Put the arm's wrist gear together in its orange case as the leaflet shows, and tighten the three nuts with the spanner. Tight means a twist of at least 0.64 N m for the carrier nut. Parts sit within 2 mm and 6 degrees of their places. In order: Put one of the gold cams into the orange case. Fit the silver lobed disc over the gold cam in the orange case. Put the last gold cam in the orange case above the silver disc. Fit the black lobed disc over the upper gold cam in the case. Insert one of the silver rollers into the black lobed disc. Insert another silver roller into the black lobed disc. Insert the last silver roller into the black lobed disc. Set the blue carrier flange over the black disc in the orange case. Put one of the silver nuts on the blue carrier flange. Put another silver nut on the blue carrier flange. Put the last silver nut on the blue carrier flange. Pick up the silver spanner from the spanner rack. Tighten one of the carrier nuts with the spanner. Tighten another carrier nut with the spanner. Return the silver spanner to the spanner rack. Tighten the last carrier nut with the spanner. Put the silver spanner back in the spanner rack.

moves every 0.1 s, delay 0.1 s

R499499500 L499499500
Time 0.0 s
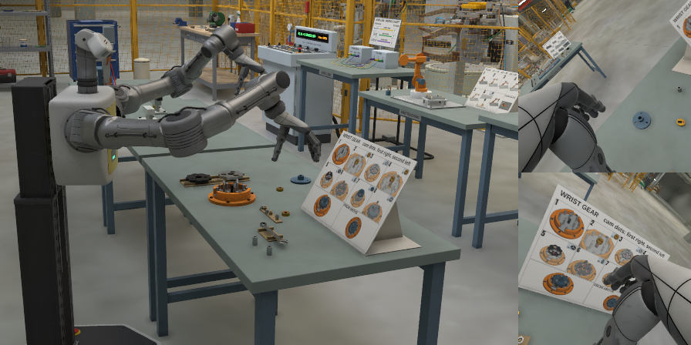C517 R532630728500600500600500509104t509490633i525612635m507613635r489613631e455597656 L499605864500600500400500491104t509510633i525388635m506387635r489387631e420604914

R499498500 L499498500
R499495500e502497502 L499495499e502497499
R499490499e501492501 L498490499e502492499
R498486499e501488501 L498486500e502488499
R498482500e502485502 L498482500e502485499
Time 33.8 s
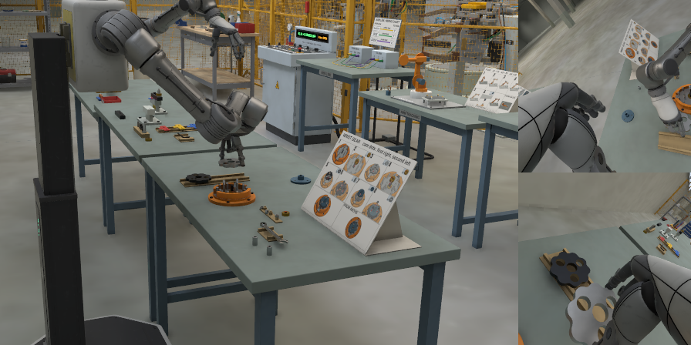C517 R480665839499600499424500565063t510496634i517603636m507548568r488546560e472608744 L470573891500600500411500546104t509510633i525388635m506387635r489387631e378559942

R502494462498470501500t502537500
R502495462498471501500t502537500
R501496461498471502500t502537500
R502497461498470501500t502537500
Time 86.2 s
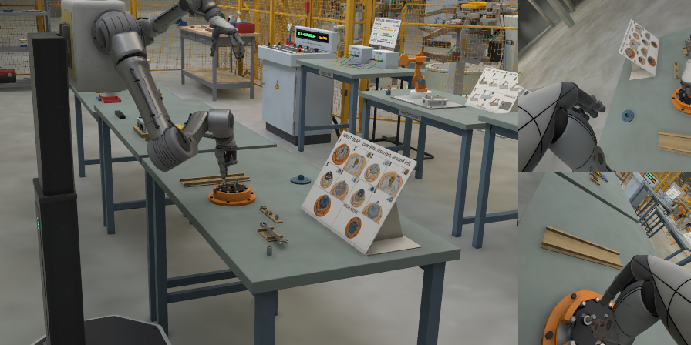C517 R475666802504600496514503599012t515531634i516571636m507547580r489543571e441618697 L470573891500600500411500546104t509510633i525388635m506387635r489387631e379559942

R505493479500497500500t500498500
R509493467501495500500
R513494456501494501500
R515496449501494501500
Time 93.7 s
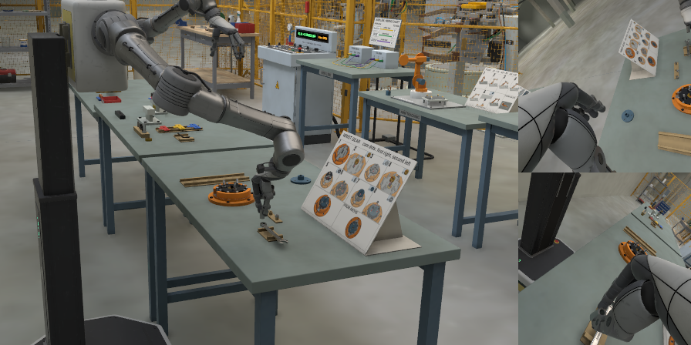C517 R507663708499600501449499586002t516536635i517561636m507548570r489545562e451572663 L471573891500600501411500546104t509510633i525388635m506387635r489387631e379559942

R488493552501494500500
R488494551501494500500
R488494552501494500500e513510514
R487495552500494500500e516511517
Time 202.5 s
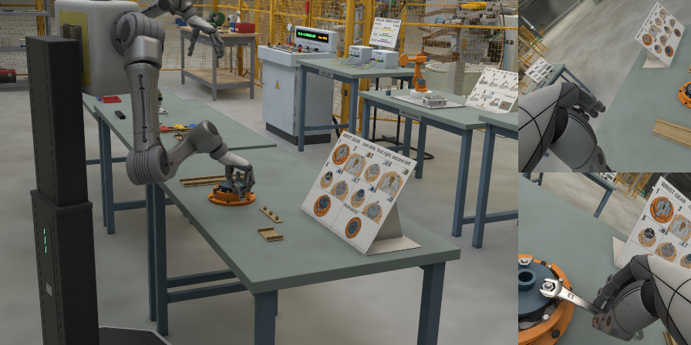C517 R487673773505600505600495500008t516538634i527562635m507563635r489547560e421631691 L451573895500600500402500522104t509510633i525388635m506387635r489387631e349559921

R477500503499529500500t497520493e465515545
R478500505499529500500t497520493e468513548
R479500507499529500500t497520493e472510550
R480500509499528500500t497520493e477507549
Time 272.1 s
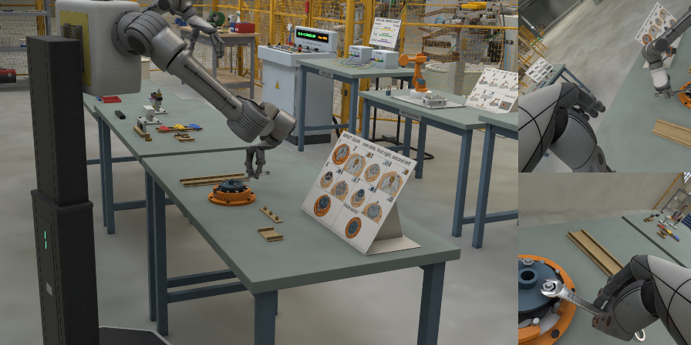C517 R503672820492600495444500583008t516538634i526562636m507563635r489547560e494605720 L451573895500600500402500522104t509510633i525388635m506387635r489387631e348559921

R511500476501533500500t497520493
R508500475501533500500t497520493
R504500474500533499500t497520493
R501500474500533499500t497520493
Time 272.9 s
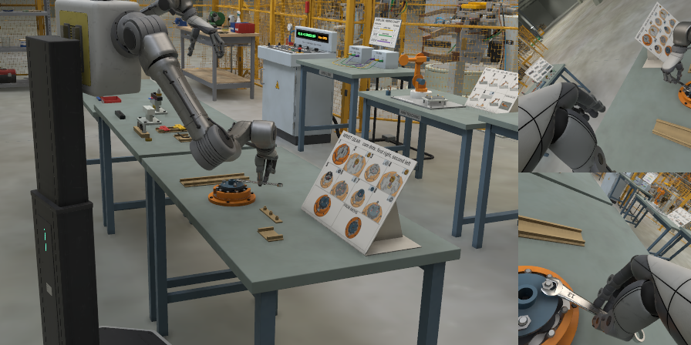C517 R507673799491600504540499592008t516538634i526562636m507563635r489547560e461622693 L451573895500600500402500522104t509510633i525388635m506387635r489387631e349559921

R487499478499532499500t497520493
R485500481499530499500t497520493
R485500485499526499500t497520493
R487500489499520499500t497520493
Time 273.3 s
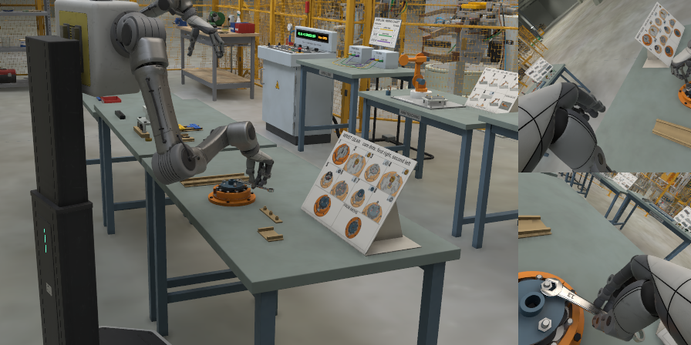C517 R501673790495600508579499561008t516538634i526562636m507563635r489547560e436631696 L450573895500600500402500522104t509510633i525388635m506387635r489387631e349559921

R494499493499511499500t497520493
R503499495499502499500t497520493
R508499494t497520493
R510499492t497520493
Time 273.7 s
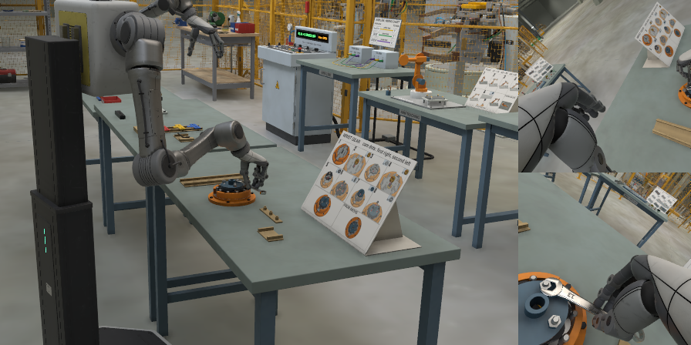C517 R501673788496600508584499554008t516538634i526562636m507563635r489547560e432633697 L450573895500600500402500522104t509510633i525388635m506387635r489387631e349559921

R513495498500492500500t497520493i498489496
R517491508500481500500t497520493
R520493519500470501500t497520493
R520497529500462501500t497520493
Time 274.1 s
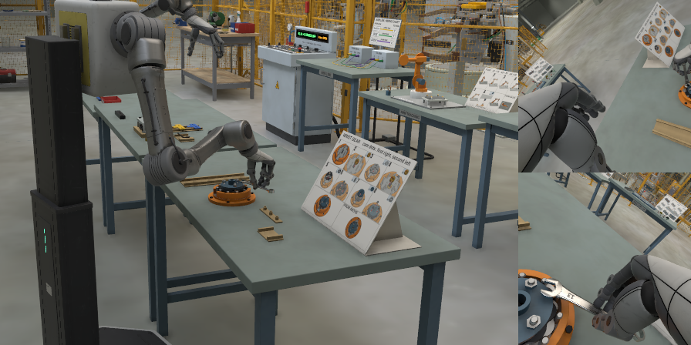C517 R508671791494600506568500573008t516538634i526562636m507563635r489547560e449627693 L450573895500600501402500522104t509510633i525388635m506387635r489387631e349559921

R517499535501459501500t497520493
R511498537501458501500t497520493
R505497538501458501500t497520493
R498497539501458501500t497520493e556468543
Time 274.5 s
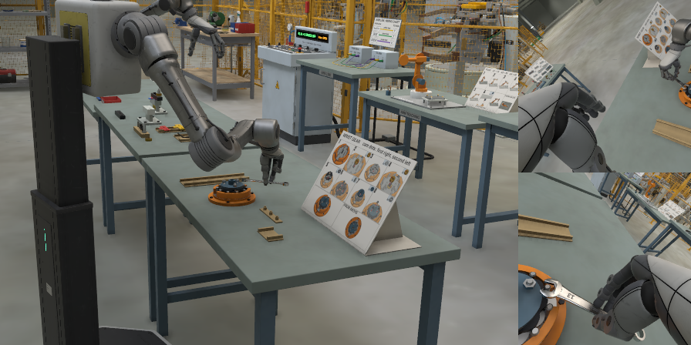C517 R513671804492600501520500598008t516538634i526562636m507563635r489547560e481611701 L451573895500600501402500522104t509510633i525388635m506387635r489387631e349559921

R491497539501457501500t496520493e544476553
R484496538501457501500t496520493
R478496536501457501500t496520493
R473497532501457501500t496520493
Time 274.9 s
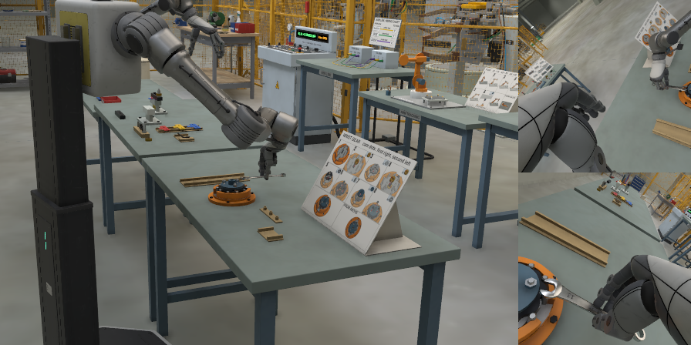C517 R509671820492600497459500591008t516538634i526562636m507563635r489547560e496603724 L451573895500600501402500522104t509510633i525388635m506387635r489387631e349559921

R468498527500457501500t496520493
R464497522500457500500t496520493
R461497517500457500500t496520493
R459498510499457501500t496520493
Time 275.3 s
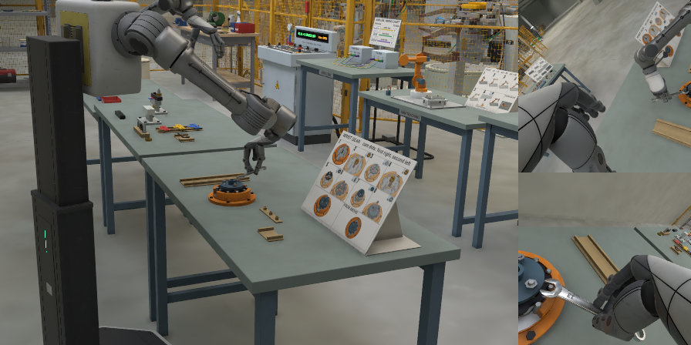C517 R496671831495600493413499549008t516538634i526562636m507563635r489547560e498600747 L451573895500600501402500522104t509510633i525388635m506387635r489387631e349559921

R458499503499457501500t496520493
R458498497500457500500t496520492
R461499491500459500500t496520492
R465501487499462500500t496520493
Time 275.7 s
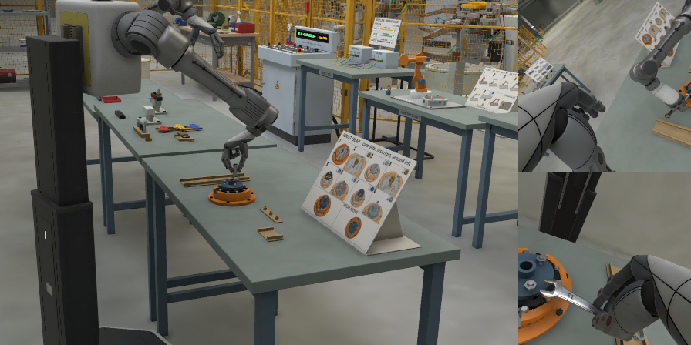C517 R479671832500600492401499488008t516538634i526562636m507563635r489547560e495599761 L450573895500600500402500522104t509510633i525388635m506387635r489387631e349559921

R473503484499468500500t496520493
R482504482499474500500t496520493
R490503486499483501500t496520493
Rt496520493
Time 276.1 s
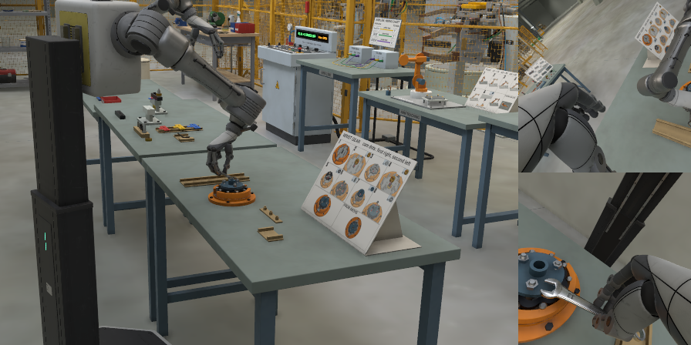C517 R470672826504600492415500447008t516538634i526562636m507563635r489547560e493599764 L450573895500600500402500522104t509510633i525388635m506387635r489387631e349559921

Rt496520493
Rt496520493
Rt496520493
R501499499499501500500t496520493
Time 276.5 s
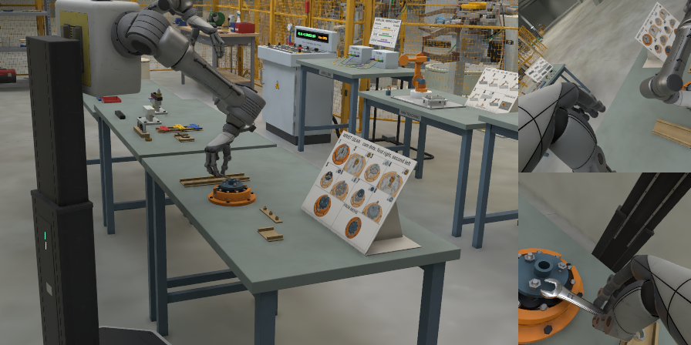C517 R469673826504600492417498445008t516538634i526562636m507563635r489547560e493599765 L450573895500600500402500522104t509510633i525388635m506387635r489387631e349559921

R502499498t496520493
R505499496499501500500t496520493
R507499494t496520493
R506499494t496520493
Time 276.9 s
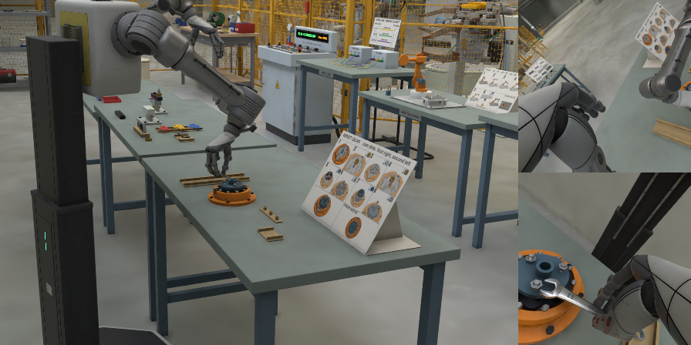C517 R471673825504599490416497446008t516538634i526562636m507563635r489547560e493599764 L450573895500600500402500522104t509510633i525388635m506387635r489387631e349559921

R505499494t496520493
R506499498500505500500t496520493
R509499503500512500500t496520493
R513499506500519500500t496520493
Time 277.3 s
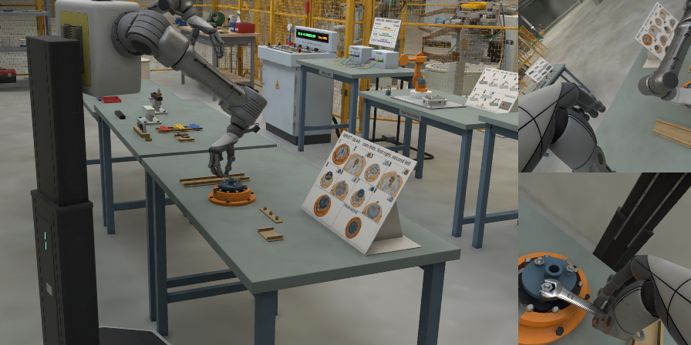C517 R473673824503599490413497450008t516538634i526562636m507563635r489547560e494599762 L450573895500600500402500522104t509510633i525388635m506387635r489387631e349559921

R516499507500524500500t496520493
R520499506501528500500t496520493e505498488
R523499504501532499500t496520493
R525499501501533499500t496520493
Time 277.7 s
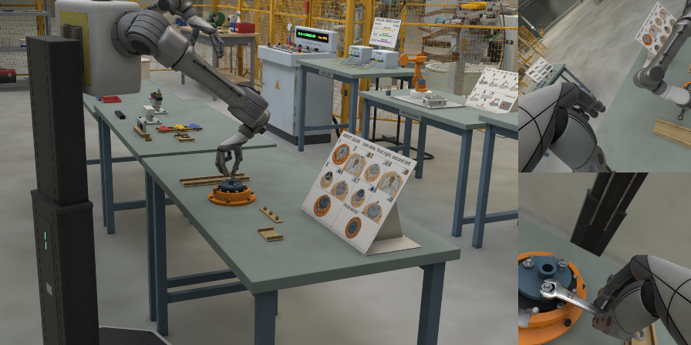C517 R481672827499599489401498486008t516538634i526562636m507563635r489547560e496598757 L450573895500600500402500522104t509510633i525388635m506387635r489387631e349558921

R525500498501533500500t496520493
R526499495501534500500t496520493
R525499492501534500500t496520493
R523499489501533500500t496520493
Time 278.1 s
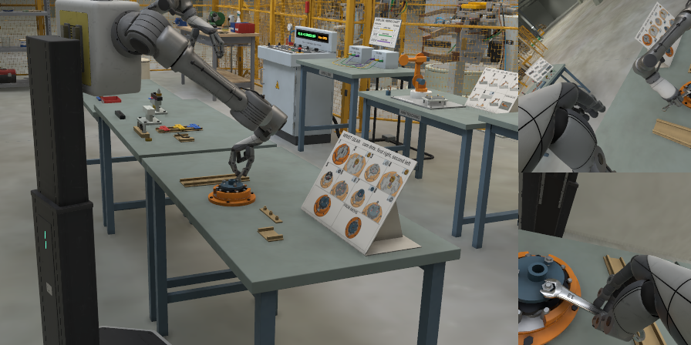C517 R492673827494599491407498536008t516538634i526562636m507563635r489547560e498601743 L450573895500600500402500522104t509510633i525388635m506387635r489387631e348558921

R522500486501533500500t496520493
R520500484500533499500t496520493
R518499482500533499500t496520493
R515499479501533500500t496520493e492505455
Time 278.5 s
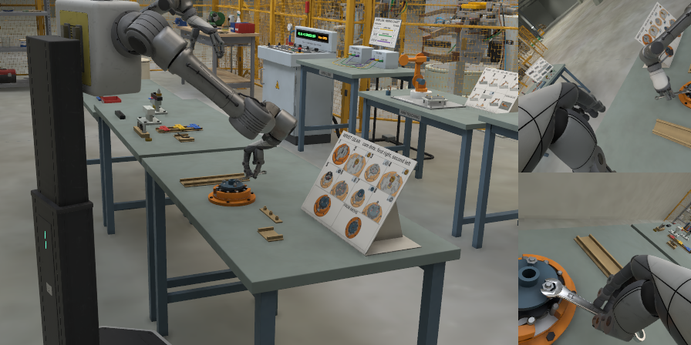C517 R501673822491599494435499576008t516538634i526562636m507563635r489547560e496603725 L450573895500600500402500522104t509510633i525388635m506387635r489387631e348558921

R513500477501533500500t496520493
R510500475501534499500t496520493
R507499474501534499500t496520493
R504500474501533500500t496520493
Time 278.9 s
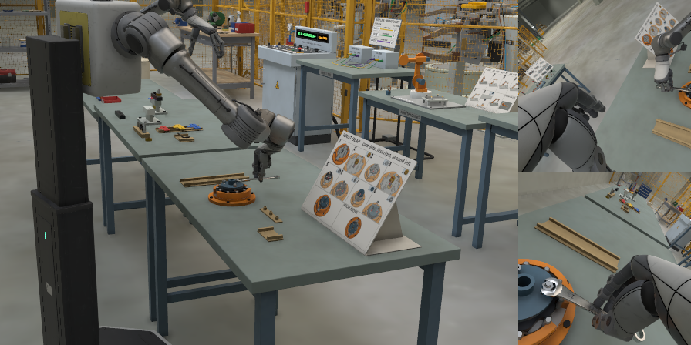C517 R507673812490599499480498598008t516538634i526562636m507563635r489547560e488607706 L451573895500600500402500522104t509510633i525388635m506387635r489387631e349559921

R501500474501533500500t496520493e459523468
R497500475500533499500t496520493e451529475
R494500475500533499500t496520493e445531481
R491500476500533499500t496520493
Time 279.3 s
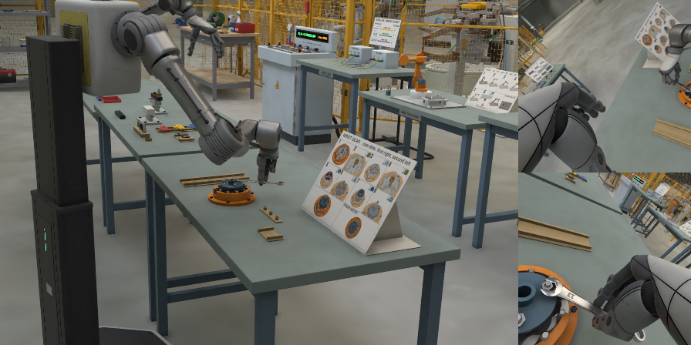C517 R507673800490599506534498594008t516538634i526562636m507563635r489547560e469618694 L451573895500600500402500522104t509510633i525388635m506387635r489387631e349559921

R488500476500533499500t496520493
R486499478499532499500t496520493
R485499481499530499500t496520493
R485500485499526499500t496520493
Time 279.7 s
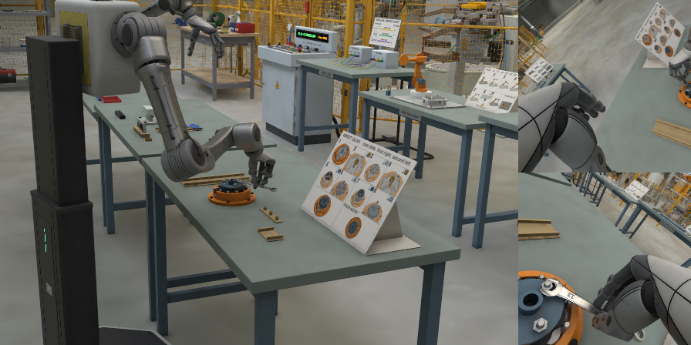C517 R503673792494599509570498572008t516538634i526562636m507563635r489547560e442629694 L450573895500600500402500522104t509510633i525388635m506387635r489387631e349559921

R487500489499521499500t496520493
R494500492500512499500t496520493
R503499495500502499500t496520493
R508499494t496520493
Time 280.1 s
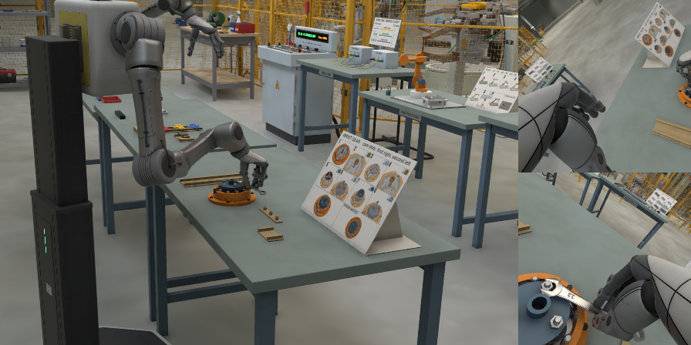C517 R500673788497599510585497552008t516538634i526562636m507563635r489547560e431632697 L450573895500600500402500522104t509510633i525388635m506387635r489387631e349559921

R510498492t496520493
R513495497500492500500t496520493
R517492508500481500500t496520493
R520493520500470500500t496520493
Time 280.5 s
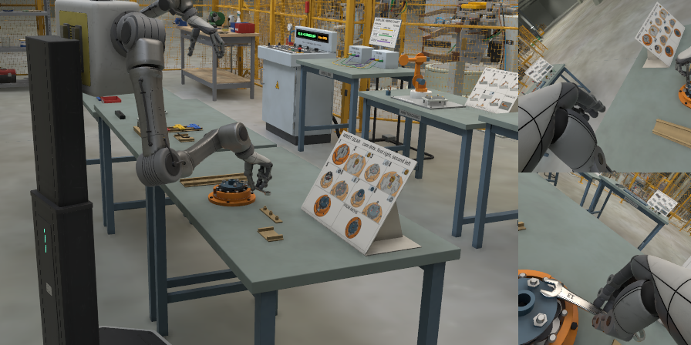C517 R505672787496599509580497560008t516538634i526562636m507563635r489547560e442629693 L450573895500600500402500522104t509510633i525388635m506387635r489387631e349559921

R520496529500463501500t496520493
R517498534500459501500t496520493
R512498538501457501500t496520493
R505497538501458501500t496520493e568463533
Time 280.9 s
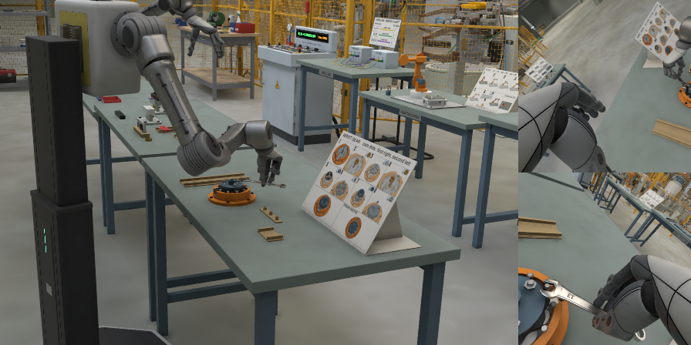C517 R513672800492600505535499593008t516538634i526562636m507563635r489547560e476614696 L451573895500600501402500522104t509510633i525388635m506387635r489387631e349559921

R498495539501458500500t496520493e556469545
R490495540501457500500t496520493e545474554
R485496538501458501500t496520493e534480561
R479498535500458501500t496520493e523486565
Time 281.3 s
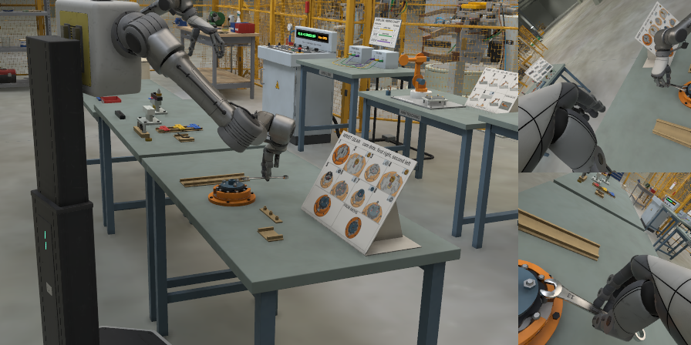C517 R511671817491600499474498596008t516538634i526562636m507563635r489547560e495603717 L451573895500600501402500522104t509510633i525388635m506387635r489387631e349558921

R473498532500457501500t496520493
R469497528500457501500t496520493
R464497522500457501500t496520493
R461497516500457500500t496520493
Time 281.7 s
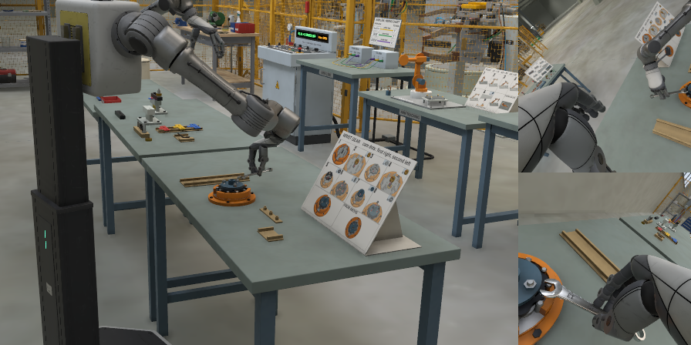C517 R500671830492600494422498562008t516538634i526562636m507563635r489547560e499599742 L451573895500600501402500522104t509510633i525388635m506387635r489387631e349558921

R459498510499457500500t496520493
R458499504499457500500t496520493
R457499498499457500500t496520493
R460499491499459500500t496520493
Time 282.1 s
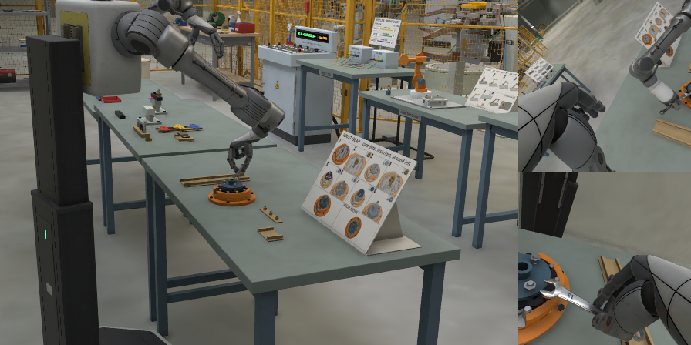C517 R483671833498600491400498504008t516538634i526562636m507563635r489547560e495598760 L450573895500600501402500522104t509510633i525388635m506387635r489387631e349558921

R465500487499462501500t496520493
R473502483499467501500t496520493
R482504482499474500500t496520493
R490503487499484500500t496520493
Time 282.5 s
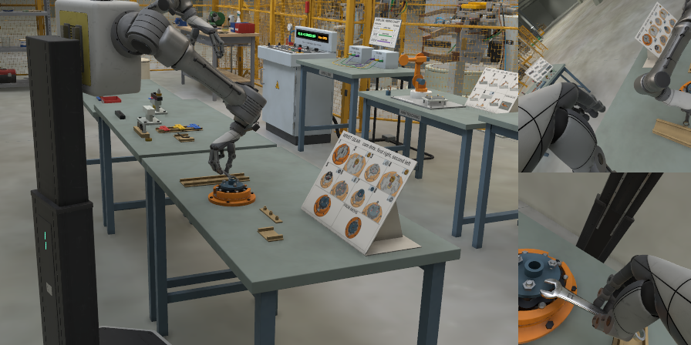C517 R471672828503599490411498454008t516538634i526562636m507563635r489547560e493598765 L450573895500600500402500522104t509510633i525388635m506387635r489387631e349559921

Rt496520493
Rt496520493
Rt496520493
Rt496520493
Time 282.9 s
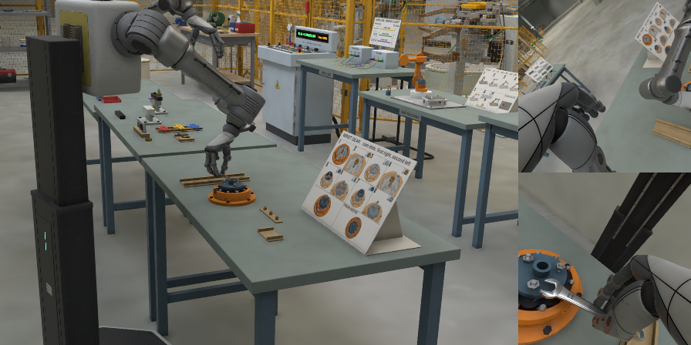C517 R469673826504599490416498445008t516538634i526562636m507563635r489547560e492598766 L450573895500600500402500522104t509510633i525388635m506387635r489387631e349559921

R501499498t496520493
R503499496t496520493
R505499495t496520493
R507499494t496520493
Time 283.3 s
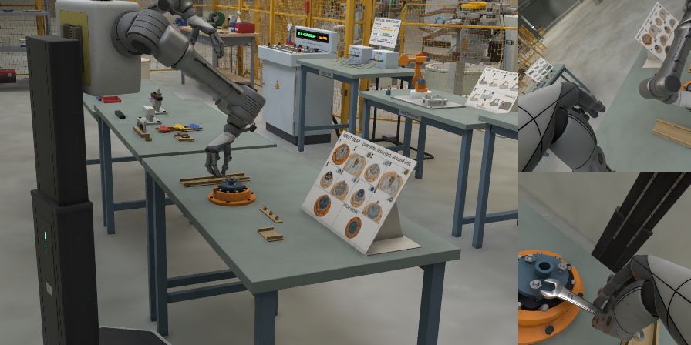C517 R470673825504599490416497446008t516538634i526562636m507563635r489547560e493598765 L450573895500600500402500522104t509510633i525388635m506387635r489387631e349559921

R507499494t496520493
R505499494t496520493
R506499498500505500500t496520493e503497499
R508499503500512500500t496520493e503497499
